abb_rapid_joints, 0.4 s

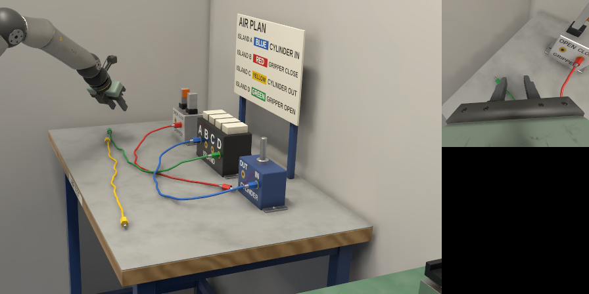R joints -5 45 34 83 -35 18 9, 689 370 114, 52 45 -73, 67 -74 2, 36. Torso joints 483. Camera 215 -1572 626, 38 87 -31, 92 -39 3
MoveAbsJ [-5.2,44.8,34.2,82.6,-35.2,17.7,9.1], vmax, fine, tool0;
g_MoveTo 36.4;
Set_torso [482.9];

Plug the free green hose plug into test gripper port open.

MoveAbsJ [2.5,54.7,50.8,78.8,-35.4,25.1,-11.8], vmax, fine, tool0;
